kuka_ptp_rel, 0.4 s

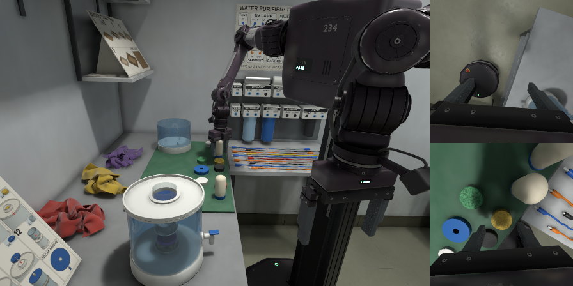R joints 74 110 -138 110 -28 -13 -16, 123 -480 833, 0 0 -100, -99 -12 0, 65. L joints 124 66 -135 123 -72 4 -148, 383 298 1048, 0 0 -100, 94 -33 0, 110. Torso joints 855. Base. Camera 726 469 1322, -48 -80 -36, -86 50 3

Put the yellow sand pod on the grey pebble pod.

R: PTP_REL {A1 -4.01, A2 -8.54, A3 -3.45, A4 -4.33, A5 8.26, A6 1.46, A7 4.41}
L: PTP_REL {A1 -0.10, A2 -0.11, A3 -0.01, A4 -0.13, A5 0.10, A6 0.01, A7 -0.02}
